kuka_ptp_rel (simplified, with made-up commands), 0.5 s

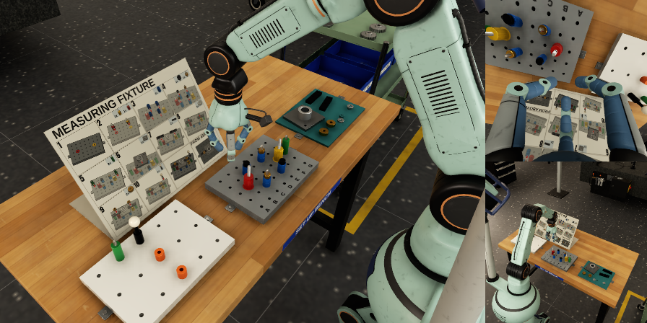R joints -10 20 102 -2 51 -64, 466 81 1000, 0 -1 -100, 25 97 -1, 34, tips 0 -25 146, 22 12 146, -22 12 146. Torso joints 281. Base. Camera 4 610 1619, 45 -57 -69, -78 -63 1

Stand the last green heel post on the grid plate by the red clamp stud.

PTP_REL {A1 -11.96, A2 6.88, A3 -11.40, A4 -1.85, A5 5.30, A6 22.20}
GRIP(33.9)
